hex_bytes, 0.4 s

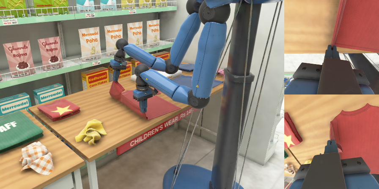R -176 498 1409, -24 97 3, 81 18 56, 2. L -1 587 1146, 2 100 2, 83 -3 56, 5. Base. Camera 1454, -1 40 92, 100 1 0

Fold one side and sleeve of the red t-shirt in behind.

8109C47B493A7B8840F7C7FD89F7EE8E6807801ED9800800800
